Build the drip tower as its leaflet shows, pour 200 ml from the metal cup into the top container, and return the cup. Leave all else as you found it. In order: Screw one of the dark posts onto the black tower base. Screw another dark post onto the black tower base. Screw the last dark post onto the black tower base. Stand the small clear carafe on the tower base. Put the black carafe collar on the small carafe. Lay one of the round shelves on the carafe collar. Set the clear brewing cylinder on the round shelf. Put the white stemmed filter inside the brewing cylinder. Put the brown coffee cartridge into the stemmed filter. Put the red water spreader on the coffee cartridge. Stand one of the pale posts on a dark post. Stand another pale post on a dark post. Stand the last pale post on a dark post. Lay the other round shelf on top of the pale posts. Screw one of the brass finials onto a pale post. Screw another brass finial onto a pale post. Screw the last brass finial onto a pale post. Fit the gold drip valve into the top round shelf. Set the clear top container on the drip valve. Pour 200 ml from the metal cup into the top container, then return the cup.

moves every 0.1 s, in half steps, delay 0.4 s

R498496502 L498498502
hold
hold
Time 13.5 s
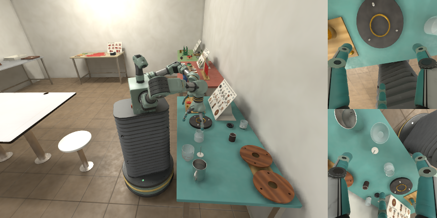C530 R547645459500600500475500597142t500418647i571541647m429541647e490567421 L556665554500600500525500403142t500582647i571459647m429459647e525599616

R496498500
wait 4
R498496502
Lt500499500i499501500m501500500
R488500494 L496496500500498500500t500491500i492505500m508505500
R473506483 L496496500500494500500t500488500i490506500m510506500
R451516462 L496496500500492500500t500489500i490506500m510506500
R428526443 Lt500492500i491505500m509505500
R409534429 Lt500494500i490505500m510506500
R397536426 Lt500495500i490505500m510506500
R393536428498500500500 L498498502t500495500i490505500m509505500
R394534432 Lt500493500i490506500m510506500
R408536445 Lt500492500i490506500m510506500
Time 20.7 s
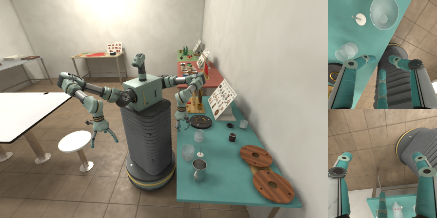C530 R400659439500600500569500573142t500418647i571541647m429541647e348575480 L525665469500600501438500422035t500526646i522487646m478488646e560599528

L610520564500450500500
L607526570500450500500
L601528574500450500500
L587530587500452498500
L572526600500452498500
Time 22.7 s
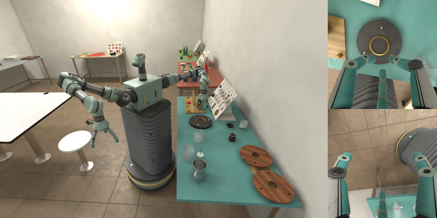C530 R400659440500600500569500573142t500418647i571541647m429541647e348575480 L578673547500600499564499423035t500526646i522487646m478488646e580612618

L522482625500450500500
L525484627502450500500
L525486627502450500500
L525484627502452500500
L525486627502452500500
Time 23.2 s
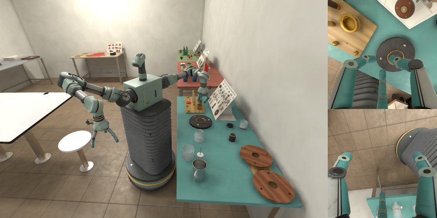C530 R400659440500600500569500573142t500418647i571541647m429541647e348575479 L583669577500600499589499454035t500526646i522487646m478488646e567619643

L525486627502452500500
L525490627502450500500e438506546
L522492623502452500500e438488544
L520496617502454500500e443476538
L517502593502464500500
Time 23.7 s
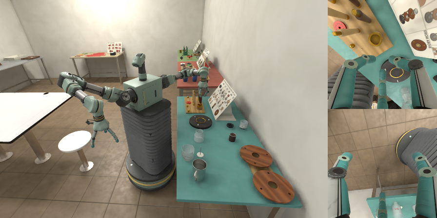C530 R400659440500600500569500573142t500418647i571541647m429541647e348575479 L588667603500600499599500488035t500526646i522487646m478488646e552628658

L512508568502472500500
L507508538
hold
hold
hold
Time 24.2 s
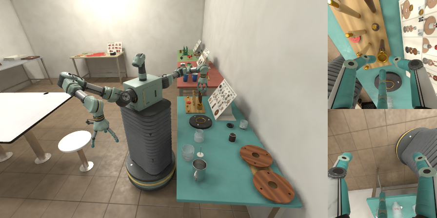C530 R400659440500600500569500573142t500418647i571541647m429541647e348575479 L593666627500600499598500520035t500526646i522487646m478488646e539627667

hold
hold
hold
L498498496
hold
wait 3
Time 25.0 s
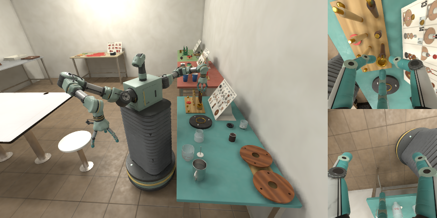C530 R401659440500600500569500573142t500418647i571541647m429541647e348575479 L594667631500600500597500525035t500526646i522487646m478488646e538627668

L498512500
L498526500
L498542500
L498548500
L498548500
L498544500
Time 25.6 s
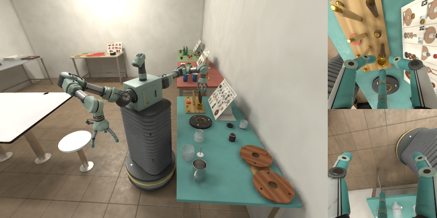C530 R400659440500600500569500573142t500418647i571541647m429541647e348575479 L594668630500600500597500525035t500526646i522487646m478488646e538627668

L498536502
L498528500
L498518500
hold
hold
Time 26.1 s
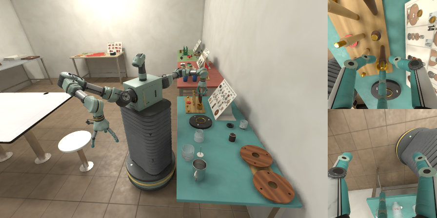C530 R401659440500600500569500573142t500418647i571541647m429541647e348575479 L594678630499600500597500525035t500526646i522487646m478488646e537630668

hold
Lt500496500i497502500m503501500
Lt500488500i490505500m510505500
hold
Lt500498499i497502499m503502499
Lt500490495i487508493m513507493
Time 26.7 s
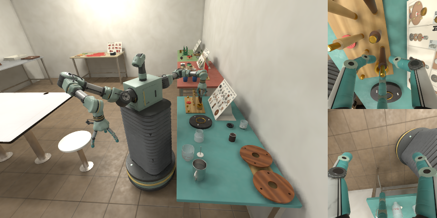C530 R401659440500600500569500573142t500418647i571541647m429541647e348575479 L594682630500600500597500525035t500525646i522487646m478488646e536631668

Lt500483490i479513486m521512486
Lt500477488i473516481m527516481
Lt500478488i473515481
hold
hold
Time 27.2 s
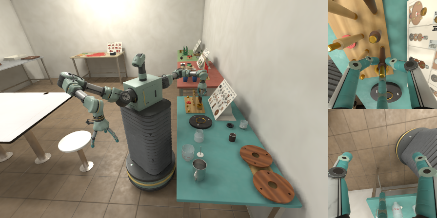C530 R401659440500600500569500573142t500418647i571541647m429541647e348575479 L594682630500600500597500525015t500515645i514492645m486492645e536631668

L498480500i474516481m526515481e500504500
L498462500500498498500
L500440498498496498500
L502428494500492500500
L505424478500486500500
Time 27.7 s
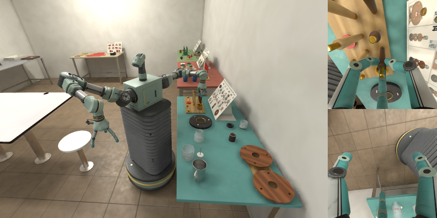C530 R401659440500600500569500573142t500418647i571541647m429541647e348575479 L594682630500600500597500525013t500514645i513492645m487493645e536631668

L513428458500482500500
L519444427500476500500
L527460403500474500500
L528478383500472502500
L528490373500470502500
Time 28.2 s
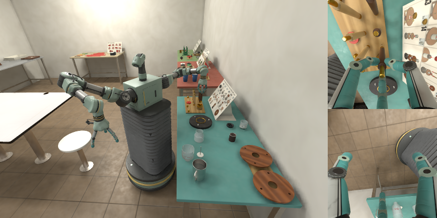C530 R400659440500600500569500573142t500418647i571541647m429541647e348575479 L594669628501600500595500530013t500514645i513492645m487493645e538628668

L519498369500470500500
L511502368500470500500
L495500366498470498500
L481496369498468500500
L463488373498468500500e553476426
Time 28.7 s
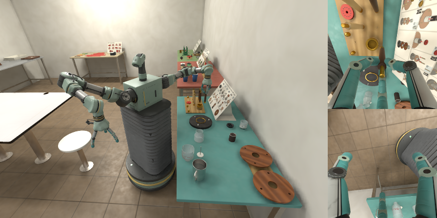C530 R401659440500600500569500573142t500418647i571541647m429541647e348575479 L600663606500600500588500548013t500514645i513492645m487493645e553624658

L450484378500468500500
L436482382500468500500
L426484387500470500500
L420492391498470500500
L418500393498470500500
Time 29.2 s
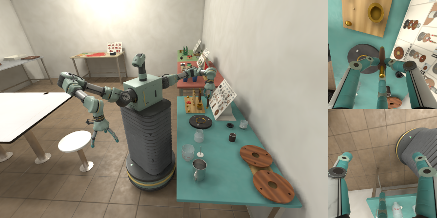C530 R401659440500600500569500573142t500418647i571541647m429541647e348575479 L598663579500600500575500566013t500514645i513492645m487493645e568621642

L420512395498468500500
L422520395498468500500
L426532399498472500500
L435540406498476500500
L449544430
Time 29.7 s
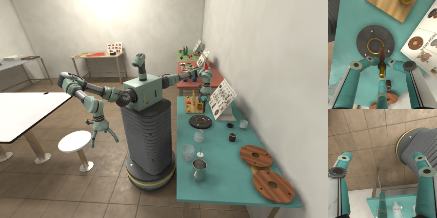C530 R400659440500600500569500573142t500418647i571541647m429541647e348575479 L583662555500600500559499581013t500514645i513492645m487493645e578617625

L466540453500492502500
L481526479
L492512492
L498502500
L500498502498500500500
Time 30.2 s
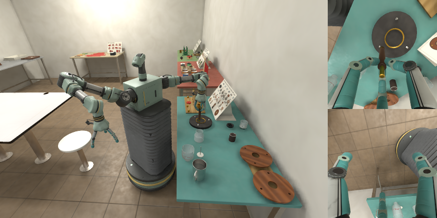C530 R400659439500600500569500573142t500418647i571541647m429541647e348575479 L570669536501600500544500590013t500514645i513492645m487493645e584621604

L500498502
hold
L498500502
L500504502
L500510502
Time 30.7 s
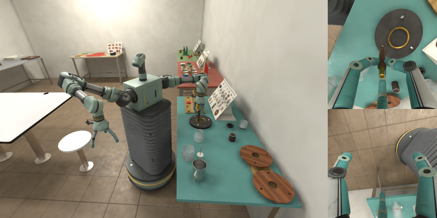C530 R400659440500600500569500573142t500418647i571541647m429541647e348575480 L568672533500600500543500590013t500514645i513492645m487493645e585624600

L500512502t500479487m526514482
L500512502
L500512502
L500512502
L500510502
L500508502
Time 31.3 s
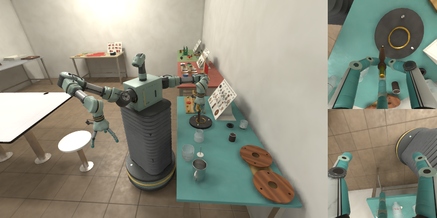C530 R400659440500600500569500573142t500418647i571541647m429541647e348575480 L568674533500600500543500590013t500514645i513492645m487493645e585625601

L500508502
L500508502
L498508502
L498498502
L498496500
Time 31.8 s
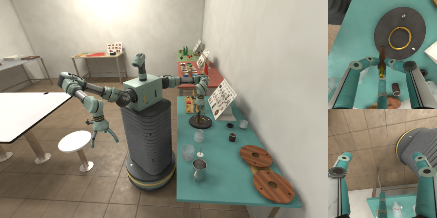C530 R400659440500600500569500573142t500418647i571541647m429541647e348575480 L568676533500600500543500590013t500514645i513492645m487492645e585626601

hold
hold
hold
hold
L498498498500544500500
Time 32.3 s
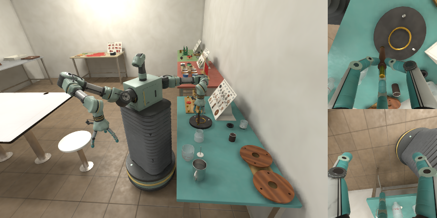C530 R400659440500600500569500573142t500418647i571541647m429541647e348575479 L568677533500600500543500590013t500514645i513492645m487493645e585627601

L498498498500588500500t500480489i476514484m524512485
L498498498500624500500t500482490i478513485m522511486
L498498498500636500500t500483491i479512487m521510488
L498498500500638500500i480511487m520510488
L498498500500638500500t500484492i480511488m519509489
L498498500498638500500i481511488m518509489
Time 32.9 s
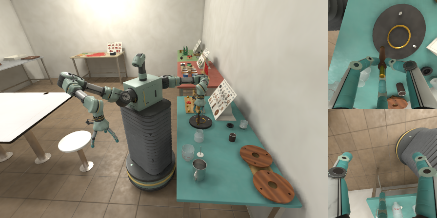C530 R400659440500600500569500573142t500418647i571541647m429541647e348575480 L568677533500600500559500580013t500514645i513493645m487493645e585626601

L498498500498638500500i481511489
L498498500498640500500t500485492m517509490
L498498500500640498500
L498498500500638498500i481511489
L498498500500638500500
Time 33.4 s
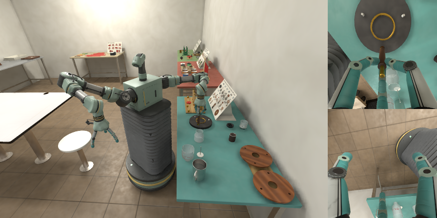C530 R400659440500600500569500573142t500418647i571541647m429541647e348575479 L568677533500600500600500496014t500515645i514492645m488493645e585621601

L498498500500636500500e498474498
L498500500500638500500
L498500500500638500500
L500498500500638500500
L500498500500636500500
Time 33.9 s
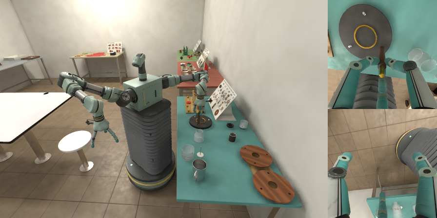C530 R400659440500600500569500573142t500418647i571541647m429541647e348575479 L568677533500600500551500414014t500514645i514492646m487492645e585616601

L500500500500636500500
L500500500500636500500
L500500500500638500500
L500498500500638500500
L500498500500638500500e498480498
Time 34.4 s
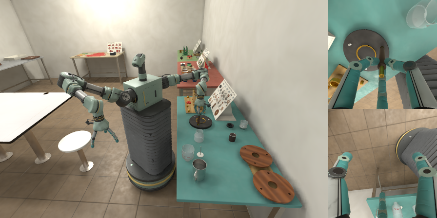C530 R400659440500600500569500573142t500418647i571541647m429541647e348575480 L568677533500600500456500410014t500514645i513492646m487492645e584612601

L500500500500638500500
L500500500500636500500
L500500500500636500500t500486493i484512489m520507489
L500500500500630500500
L500498500500594500500
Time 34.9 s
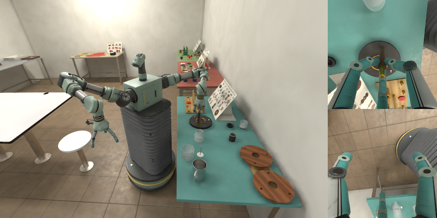C530 R400659440500600500569500573142t500418647i571541647m429541647e348575479 L568677533500600500402500478014t500514645i512491645m486493645e584608600

hold
L500500500500518500500
hold
hold
hold
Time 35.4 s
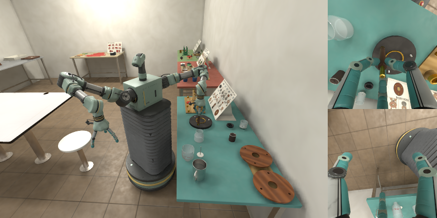C530 R400659440500600500569500573142t500418647i571541647m429541647e348575479 L568678533501600500427500568014t500515646i512492645m486493645e583604600

L500498502
hold
hold
hold
L500498502500500500500
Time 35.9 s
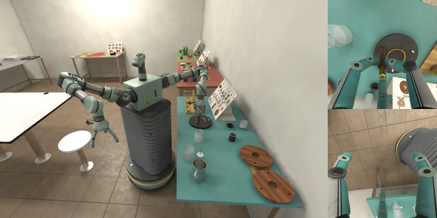C530 R400659440500600500569500573142t500418647i571541647m429541647e348575479 L568678533500600500437500578014t500515646i512492645m486493645e583604600

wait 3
L498498500t500490495i488509493m514505493
L500500498498498500500t500497498i496503498m504501498
Lt500501500i501500500m499500500
L500500500498490500500t500502500i502499500m498499500
L500500500500454500500t500503500i503498500m498498500
L500500502500414500500t500503500i504497500m497497500
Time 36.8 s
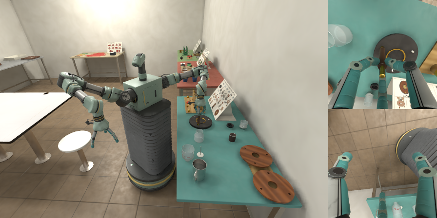C530 R400659440500600500569500573142t500418647i571541647m429541647e348575479 L568677533500600500437500578014t500515646i513492645m486493645e583604600

L500498502500382500500t500503500i503498500
L498498504500370500500m498499500
L498498502498366500500t500502500i502499500m499499500
L498498504498366500500i502499501m499499501
L500498502498366500500t500502500m499499501
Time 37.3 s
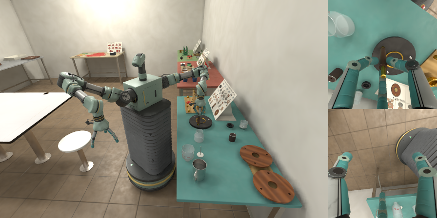C530 R400659439500600500569500573142t500418647i571541647m429541647e348575479 L568678533500600500417500556023t500519646i516490646m483491646e583605600

L500498502500366500500
L498498502500366500500m499499500
L498498502500366500500e502514498
L498498502500366500500
L500498502498366500500
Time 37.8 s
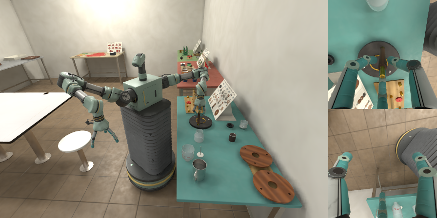C530 R400659440500600500569500573142t500418647i571541647m429541647e348575479 L568678533500600500407500464028t500522646i519489646m481489647e584610601

L500498502500366500500
L500498502500366500500
L500498502500366500500
L498498502500364500500
L498498502500364500500
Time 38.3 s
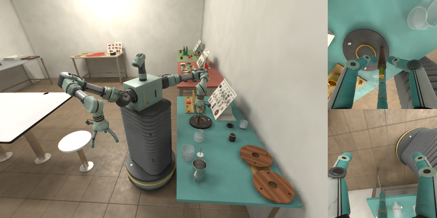C530 R400659440500600500569500573142t500418647i571541647m429541647e348575480 L568678533500600500468500405030t500523646i519488647m480488646e584613601

L498498502500366500500
L500498502500366500500
L500498502500366500500e502516500
L500498500500366500500
L500496500500366498500
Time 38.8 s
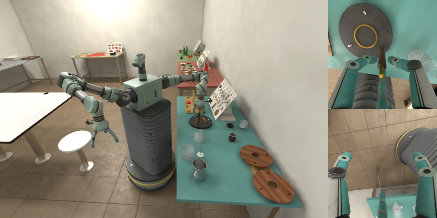C530 R400659440500600500569500573142t500418647i571541647m429541647e348575480 L568678533500600500568500427030t500523646i519488647m480488646e585618601

L498500502500366500500
L498498502500366500500
L498498502498366500500
L500498502500366500500
L500498502500366500500
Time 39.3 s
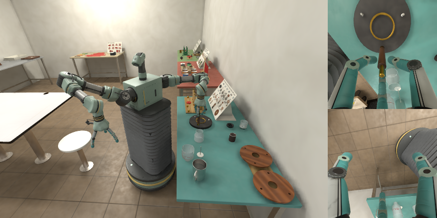C530 R400659440500600500569500573142t500418647i571541647m429541647e348574479 L568678533500600500599500514030t500523646i519488647m480488646e585622601

L500498502500372500500t500497500i497502500m503502500
L498498502500408500500t500496500i496503500m504502500
L498498502500450500500m504502500
L498498502500482500500t500496500i496503500m504502500
Lt500496500i496502500m504502500
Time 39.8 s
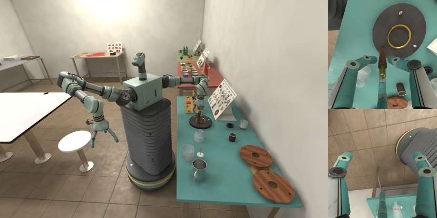C530 R400659440500600500569500573142t500418647i571541647m429541647e348574479 L568678533500600500544500590030t500523646i519488647m480488646e585628601

Li496502500m504503500
Lt500501500i498501500m504503500
Lt500497499i495503498m504503498
Lt500491496i488507493m512507493
Lt500485493i482510489m517509489
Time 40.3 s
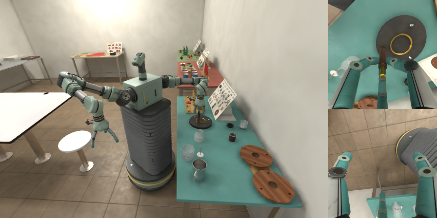C530 R400659440500600500569500573142t500418647i571541647m429541647e348574479 L568678533500600500514500599018t500517647i514492647m485491647e585630600

Lt500489495i486508492m513507492
L500498504t500489495i486508492m513507492
Lm513508492
L500498504i485509491m514508492
Lt500489495
Lt500488494m515509491
Li484510490
hold
L500498504500526500500t500488494i483511489m516510490
L500498504500570500500t500486493i481512488m518511489
L500498504500610500500i481512487m518511488
L500498504500634500500
L500498504500642500500
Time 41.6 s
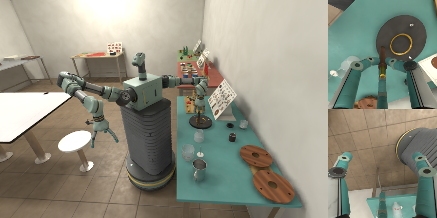C530 R400659440500600500569500573142t500418647i571541647m429541647e348574479 L568678533500600500514500599014t500516646i513493646m487492646e585631600

L500498504500644500500
L502498504500646500500
L502498502500646500500
L502498502500644500500
L500498502498644500500
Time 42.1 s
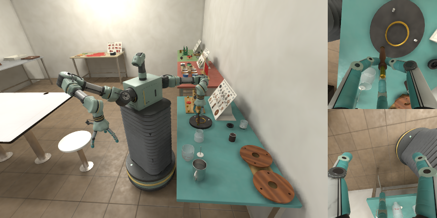C530 R400659440500600500569500573142t500418647i571541647m429541647e348574479 L568678533500600500575500566014t500515646i512493646m487492646e585627601

L500498502498644500500
L500498502498644500500
L500498502500644500500i482513488m519510488
L500498502500644498500
L500498502500644500500
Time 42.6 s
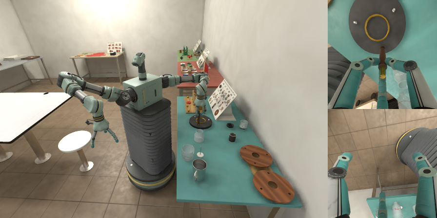C530 R400659440500600500569500573142t500418647i571541647m429541647e348574479 L568678533500600500595500468014t500516646i512492646m487493646e585621601

L500498502500644500500e498470496
L500498502500644500500
L500498502500644500500
L498498502500644500500
L498498502500644500500
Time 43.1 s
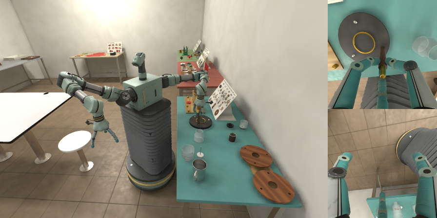C530 R400659440500600500569500573142t500418647i571541647m429541647e348574479 L568678533500600500521500402014t500516646i512493646m487493646e585617602

L498498502500644500500
L498498502500644500500
L498498502500644500500
L498498502500644500500
L498498504500644500500
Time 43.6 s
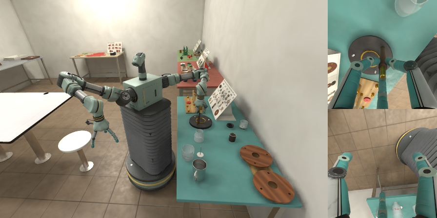C530 R400659440500600500569500573142t500418647i571541647m429541647e348574479 L569678533500600500434500425014t500516646i512493646m487493646e584611601

L500498504500644500500
L500498504500618500500
L500498504500574500500
hold
L500498504
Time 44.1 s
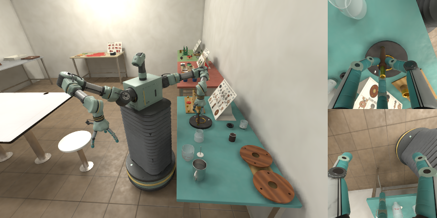C530 R400659440500600500569500573142t500418647i571541647m429541647e348574479 L568678533500600500404500530014t500516646i513493646m487492646e584607601

hold
hold
Lt500493497i491507495m510506495
Lt500501500i499500500m501500500
Lt500502500i501499500m499499500
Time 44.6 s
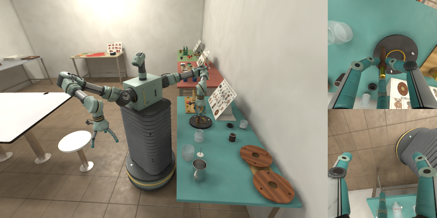C530 R400659439500600500569500573142t500418647i571541647m429541647e348574479 L568678533500600500433500574014t500516646i513493646m487492646e583606601

L500498504500490500500t500503500i502499500m498499500
L500500502500452500500t500503500i503499500m497499500
L498500502500408500500t500504500i505498499m495498500e502506498
L500498502500374500500i505497499
L500496502500360500500t500503500
L500498502500358500500i502499500m498499500
L498498502500356500500
L498498502500356500500
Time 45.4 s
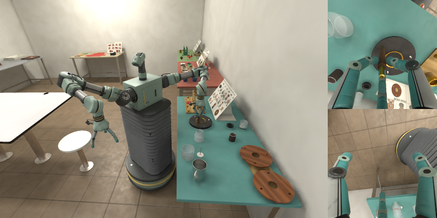C530 R400659440500600500569500573142t500418647i571541647m429541647e348574479 L568678534500600500418500558023t500520646i517491647m484490646e584606601

L498498502500356500500
L500498502500358500500
L500498500500358498500
L500498502500356498500
L498498502500356500500
